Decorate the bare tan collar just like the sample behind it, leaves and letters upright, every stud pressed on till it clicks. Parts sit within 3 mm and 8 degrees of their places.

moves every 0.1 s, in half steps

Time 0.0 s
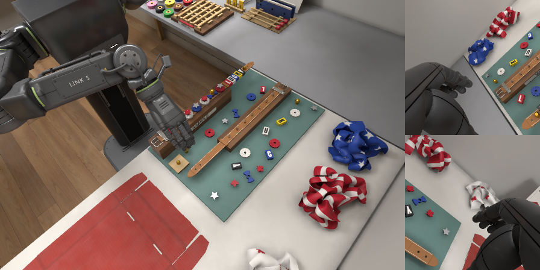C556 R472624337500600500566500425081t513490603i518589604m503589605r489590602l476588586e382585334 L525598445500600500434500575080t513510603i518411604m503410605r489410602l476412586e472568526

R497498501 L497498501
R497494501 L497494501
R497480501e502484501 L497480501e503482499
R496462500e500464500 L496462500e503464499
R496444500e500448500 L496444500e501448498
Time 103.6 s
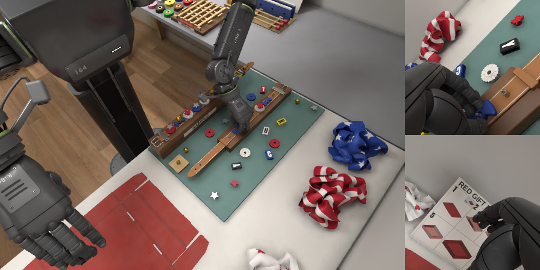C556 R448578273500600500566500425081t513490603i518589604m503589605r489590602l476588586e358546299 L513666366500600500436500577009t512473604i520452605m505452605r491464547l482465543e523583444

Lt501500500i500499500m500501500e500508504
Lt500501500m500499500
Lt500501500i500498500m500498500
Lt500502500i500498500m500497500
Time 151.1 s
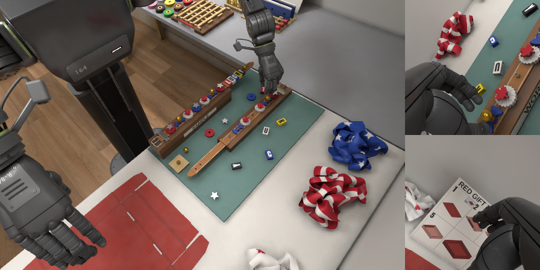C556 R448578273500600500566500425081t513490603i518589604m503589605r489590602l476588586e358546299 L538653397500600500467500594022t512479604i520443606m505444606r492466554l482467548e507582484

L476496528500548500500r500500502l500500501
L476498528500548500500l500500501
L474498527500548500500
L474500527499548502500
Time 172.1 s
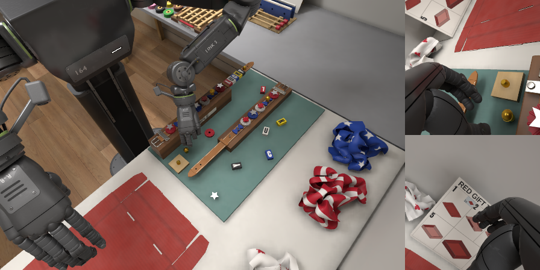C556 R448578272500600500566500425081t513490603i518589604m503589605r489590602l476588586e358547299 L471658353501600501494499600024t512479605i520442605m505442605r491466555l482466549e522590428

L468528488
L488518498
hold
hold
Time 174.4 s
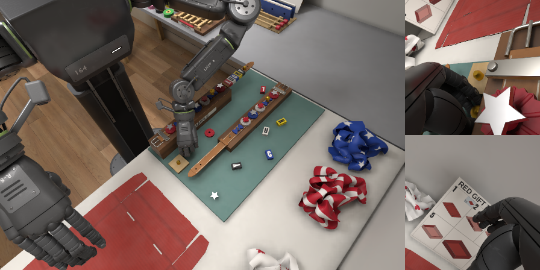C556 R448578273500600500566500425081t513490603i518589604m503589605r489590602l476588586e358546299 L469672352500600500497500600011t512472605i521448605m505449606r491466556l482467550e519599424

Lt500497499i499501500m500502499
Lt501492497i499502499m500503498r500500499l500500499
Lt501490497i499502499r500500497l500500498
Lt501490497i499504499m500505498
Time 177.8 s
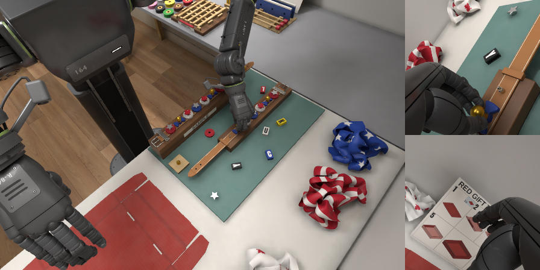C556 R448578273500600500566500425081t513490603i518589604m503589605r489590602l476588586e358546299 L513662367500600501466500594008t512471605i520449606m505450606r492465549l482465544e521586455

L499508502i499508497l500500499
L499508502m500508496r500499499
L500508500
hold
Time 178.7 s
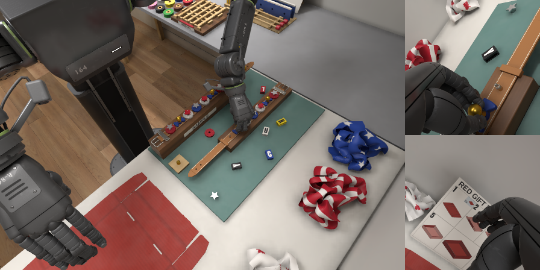C556 R448578273500600500566500425081t513490603i518589604m503589605r489590602l476588586e358546299 L513664367500600501466500594005t512470604i520451605m505452605r492464548l482465543e521586454

Lt500501500i500501500m500501500
Li500499500m500499500
Lt500502500i500498500m500498500
Li500497500m500497500
Lt500502500i500497500m500497500
Lt500507500i500493500m500492500r500500501l500500501
Li500495500r500500503l500502504
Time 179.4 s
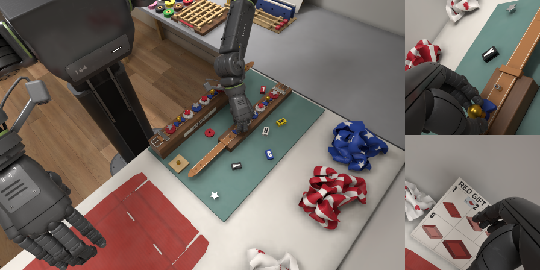C556 R448578273500600500566500425081t513490603i518589604m503589605r489590602l476588586e358546299 L513664367500600501466500594014t512474605i520446605m505447605r492464548l482465543e521586454

Lr500502505
Lr500501503l500501502
L499492502t501501500r500502503l500500501
L499480502r500501503l501500501
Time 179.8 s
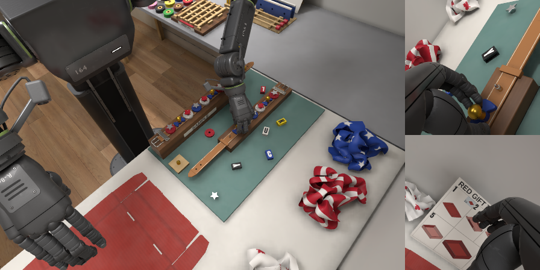C556 R448578273500600500566500425081t513490603i518589604m503589605r489590602l476588586e358546299 L513664367500600501466500594023t512479605i520443605m505442605r492465552l482467547e521586454

L499468502
L497466501l500500501
L497472501r500500501l500500501
L497482501l500500501
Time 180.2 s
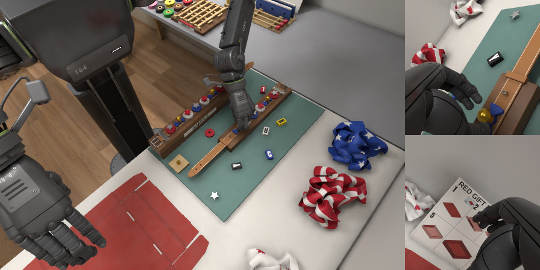C556 R448578273500600500566500425081t513490603i518589604m503589605r489590602l476588586e358546299 L513659367500600500466500594024t513479605i520443605m505442605r492466555l482467548e521584456

Ll500500502
hold
hold
Lt500497500i500501501m500502501
Lt500494500i500504501m500504501
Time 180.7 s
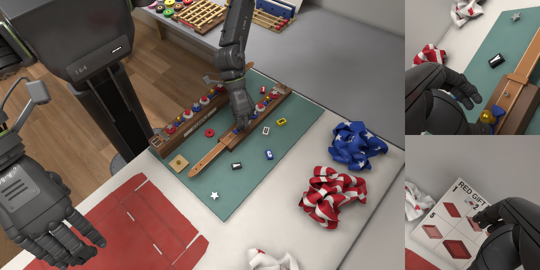C556 R448578273500600500566500425081t513490603i518589604m503589605r489590602l476588586e358546299 L513658367500600501466500594023t513479605i520443605m505442605r492467555l482467550e520584456

Lm500505500
Lt500495500i500507500m500506500
Lt500495500i500507500m500506500
Lt500495500m500505500
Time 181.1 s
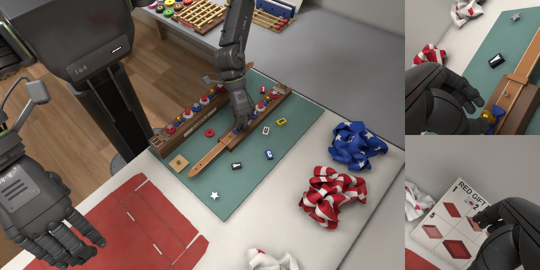C556 R448578273500600500566500425081t513490603i518589604m503589605r489590602l476588586e358546299 L513658367500600501466500594012t513473605i520448606m505448606r492467555l482467550e520584456

Lt500499499i499503499m500501499
Lt500494498i499505498m500504498r500500499l501500499
L497500501t500498500i500501500m500502500r499500500l501500500
L499504502t500496499i500502499m500502499
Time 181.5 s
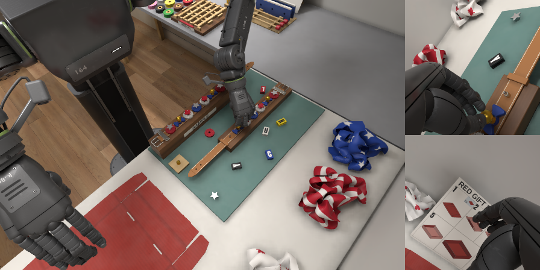C556 R448578273500600500566500425081t513490603i518589604m503589605r489590602l476588586e358546299 L513658367500600501466500594001t513467604i520455605m505453604r492467555l482467549e520584456

L500508500t501493498i499504499m500503499r500499498l500500499
L500512500t500501500i500499500m500500501r500500501l500500501
L497512501t499503501r500500501
L497510501m500499501l500500501
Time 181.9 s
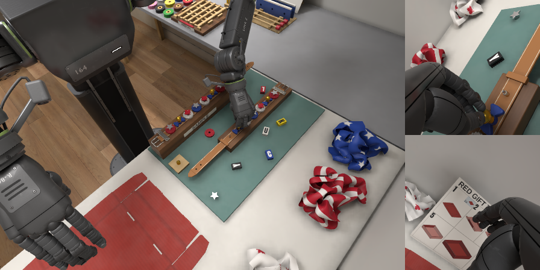C556 R448578273500600500566500425081t513490603i518589604m503589605r489590602l476588586e358546299 L513659366500600500466500594000t513466603i520454605m505455604r491466555l482467550e521585456

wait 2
Lm500497502
Lm500497503
Lt500498500i500501500m500498502
L498502504t501493498i499503499m500500501r500500498l500500498
L498494504t501491497i499505499m500501500l501500498e501494498
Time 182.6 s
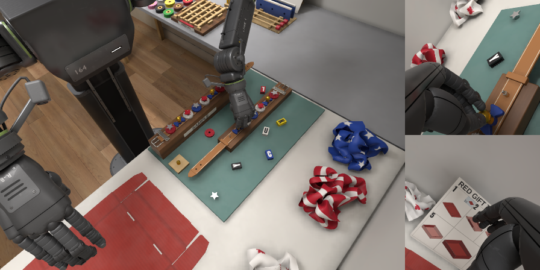C556 R448578273500600500566500425081t513490603i518589604m503589605r489590602l476588586e358546299 L513659366501600500466500594000t513467604i520454605m505455604r491466555l482467550e521585456

L498492504r500500497e502488501
L498492504t500497499i500502500l501499498
Lt500505501i500498500m500498501r500500502l500500501
Lr500500502
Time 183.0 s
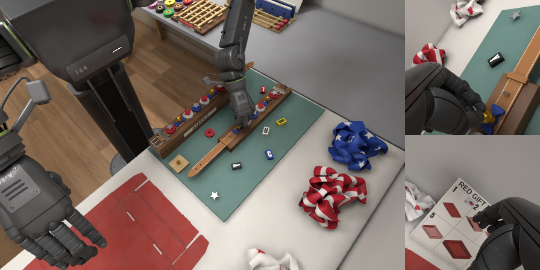C556 R448578273500600500566500425081t513490603i518589604m503589605r489590602l476588586e358546299 L513658367500600500466500594000t513464603i520456605m505455604r491466553l482467548e521584456

Lt500504501i500498500
Lt500502501l500500501
Lt500505501i500495501m500496501
Lt500510500i500490500m500490500
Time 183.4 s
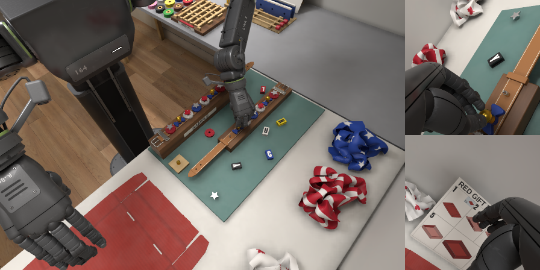C556 R448578273500600500566500425081t513490603i518589604m503589605r489590602l476588586e358546299 L513658367500600501466500594005t513470604i520452605m505452605r491466555l482467550e521583456

Lt500511500i500489500m500489500
hold
hold
hold
hold
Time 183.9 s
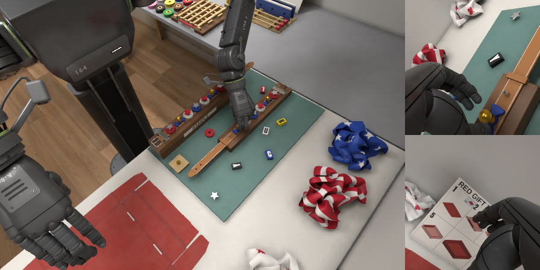C556 R448578273500600500566500425081t513490603i518589604m503589605r489590602l476588586e358546299 L513658367500600501466500594024t513479604i520442605m505442605r491466555l482467550e521583456

L497508501
L497516501
L497522501
L499522502
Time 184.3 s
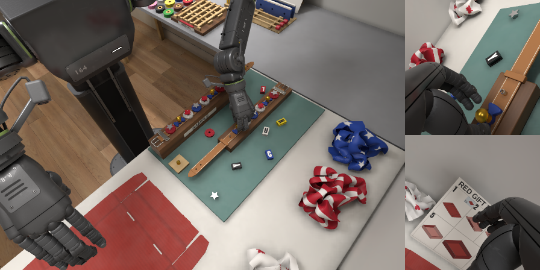C556 R448578273500600500566500425081t513490603i518589604m503589605r489590602l476588586e358546299 L513660367500600501466500594025t513480604i520442605m505442605r491466555l482467550e521584455

L499516502
L499508502
hold
hold
Lt500497500i500502500m500502500
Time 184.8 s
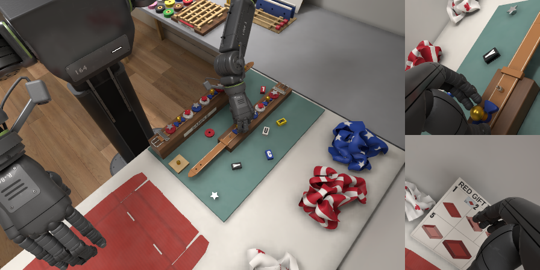C556 R448578273500600500566500425081t513490603i518589604m503589605r489590602l476588586e358546299 L513663367500600501466500594025t513480604i520442605m505442605r491466555l482467550e521585454

Lt500495500i500505500m500505500
hold
Lt500496500i500505500m500505500
Lt500496500i500505500m500505500
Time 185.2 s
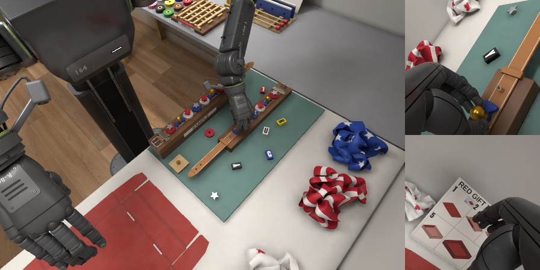C556 R448578273500600500566500425081t513490603i518589604m503589605r489590602l476588586e358546299 L513663367500600501466500594014t513474604i520448605m505447605r491466555l482467550e521585454

Li500505500m500505500
Lt500496500i500502500m500505500
Lt500499499i500502499m500501499
Lt500497499m500501499r500500499l500500499
hold
Lr500499498l500500498
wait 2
L499496502t500499500
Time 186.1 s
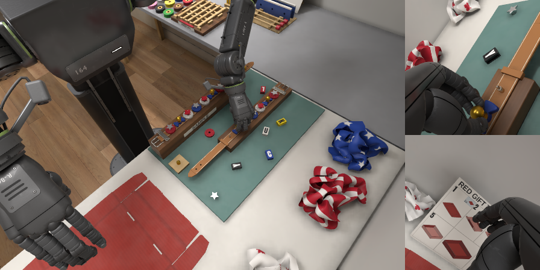C556 R448578273500600500566500425081t513490603i518589604m503589605r489590602l476588586e358546299 L513663367500600501466500594011t513473604i520449605m505449605r492466553l482467548e521585454

L499494502
L499492502l501500500
L499490502
hold
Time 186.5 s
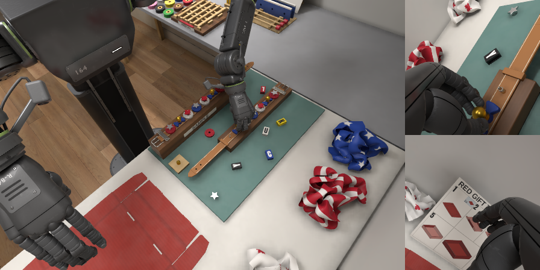C556 R448578273500600500566500425081t513490603i518589604m503589605r489590602l476588586e358546299 L513662367500600501466500594012t513473605i520449605m505449605r492466553l482467548e521585455

Lm500501500
hold
Lr500500501l500500501
Lm500501499
hold
L497488501t500499500i500501500
L495472502500502500500t500499500i500500501m500500501r500500499l500500499
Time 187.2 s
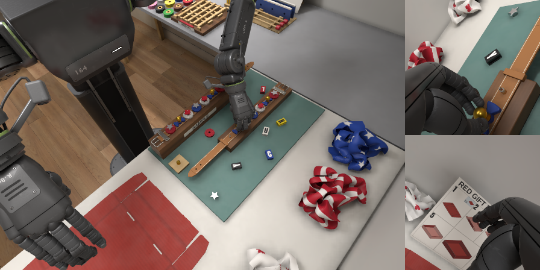C556 R448578273500600500566500425081t513490603i518589604m503589605r489590602l476588586e358546299 L513661367500600501466500594011t513473605i520449605m505449605r492466554l482467549e521585455

L476460503500508500500t500501500i500499500m500499501
L447460506500520500500t500505500i500495500m500494501r500501500l501500500
L417472511500530500500i500495499m500494499r500500501l500500501
L400484513500536500500t500504500r500500502
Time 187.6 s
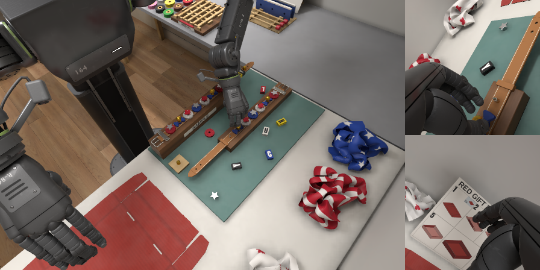C556 R448578273500600500566500425081t513490603i518589604m503589605r489590602l476588586e358546299 L506655367501600500474500597018t513476605i520446605m505445606r492466554l482467548e520583457

L399502512499536502500l500500501
L406520511499534502500e504512475
L430534508499526502500e504514471
L459542505l500500501
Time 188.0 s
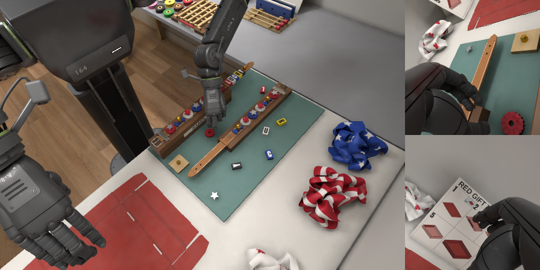C556 R448578273500600500566500425081t513490603i518589604m503589605r489590602l476588586e358547299 L491657369501600500494500600021t513478605i520444605m505443605r492466555l482467549e521585454

L482536504
hold
hold
hold
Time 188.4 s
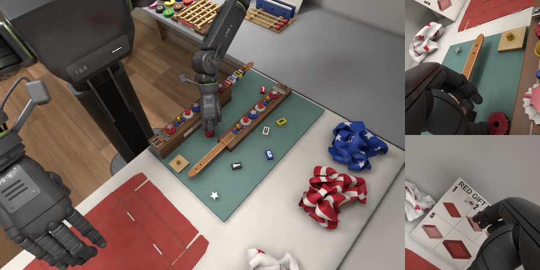C556 R448578273500600500566500425081t513490603i518589604m503589605r489590602l476588586e358546299 L488662369500600500496500600021t513478605i520444605m505443605r492466555l482467550e521587452

hold
L501516503t500506500i499494500m500494500
L501534503t500511500i499489500m500489500
L501550503
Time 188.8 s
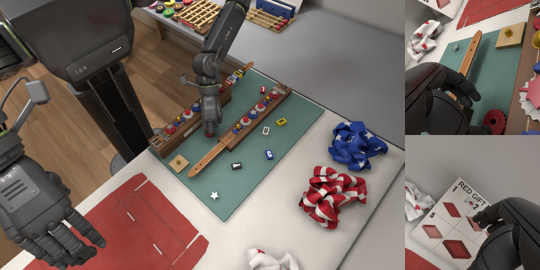C556 R448578273500600500566500425081t513490603i518589604m503589605r489590602l476588586e358546299 L489665369500600500496500600035t513484605i520437605m505436605r492466555l482467550e521588452

L499552502500502500500
L499544502
L499534502
hold
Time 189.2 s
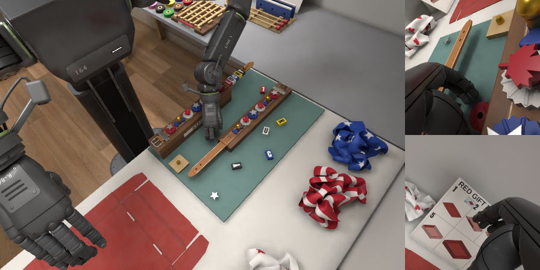C556 R448578273500600500566500425081t513490603i518589604m503589605r489590602l476588586e358546299 L489673369500600500497500600043t513489605i519433605m505432605r492466555l482467550e521592450

L499508502
hold
hold
Lt500494500i500505500m500505500
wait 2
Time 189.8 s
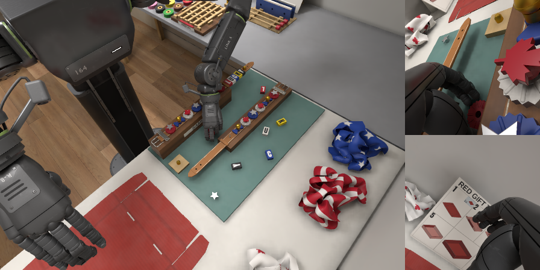C556 R448578273500600500566500425081t513490603i518589604m503589605r489590602l476588586e358546299 L489673369500600500497500600037t513486605i519436605m505436605r492466555l482467550e521593450

Lt500495500i500504500m500504500
Lt500496500i500504500m500504500
Lt500495500i500504500m500504500
Lt500500499i500499500m500504500
Lt500496499i500501500m500501500
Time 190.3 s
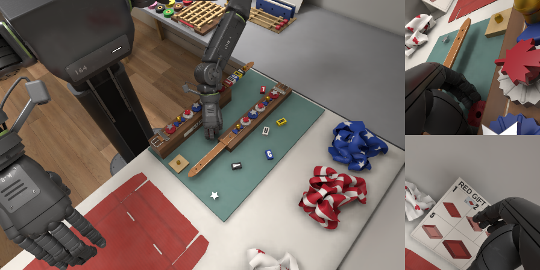C556 R448578273500600500566500425081t513490603i518589604m503589605r489590602l476588586e358546299 L489673369500600500497500600031t513484605i520439605m505440605r492466555l482467550e521593450

L499498502t501491498i500503499m500502499r500500499l501500499
L499478502t501487498i500505499m500503499r500500497l501500498
L503454499500496500500t500491499i500504500
L515428490500488500500m500504499l501500498
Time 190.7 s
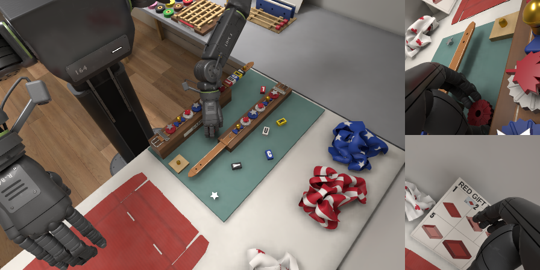C556 R448578273500600500566500425081t513490603i518589604m503589605r489590602l476588586e358546299 L489669369500600500496500600029t513482604i520439605m505440605r492466553l482467548e521592451

L531416480500478500500r500500498l500500498e505456507
L547430471500468500500t501491499i499505499m500505499r500500498e506462494
L557456465500462500500t501490498i499506498m500505498r500500498l500500498
L561482462500458500500t501489497m500506498r500500498
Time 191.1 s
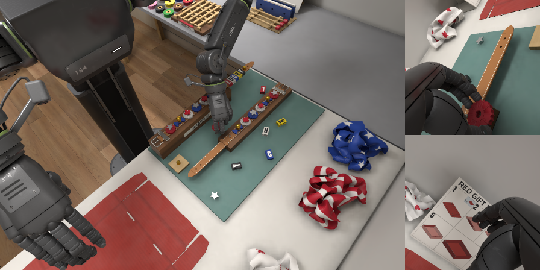C556 R448578273500600500566500425081t513490603i518589604m503589605r489590602l476588586e358547299 L497658364500600500477500597029t513482605i520440605m505440605r492466551l482467546e522586451

L560498464500460500500r500500498l501499498
L549510472501468498500t501488497r500500498
L534518479499478497500t501488498r500499498l500499498
L517516489499486497500
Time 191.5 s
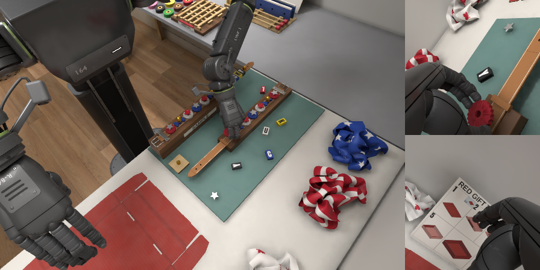C556 R448578273500600500566500425081t513490603i518589604m503589605r489590602l476588586e358547299 L505660359500600500461499592029t513482604i520440605m505440605r492466549l483466544e522587446

hold
hold
Lr500499499l500499499
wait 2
L498504504
